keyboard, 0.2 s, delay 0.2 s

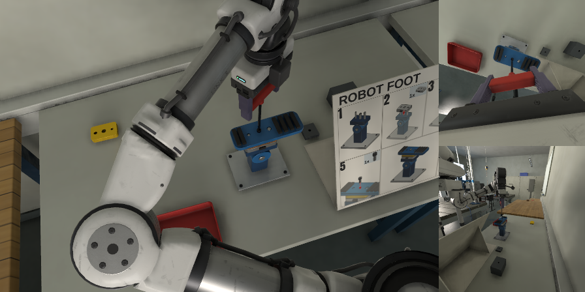R 41 500 391, 0 100 0, 65 0 76, 75. Base. Camera 785, -7 86 50, 100 8 0

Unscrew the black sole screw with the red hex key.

> r1 e23 x10
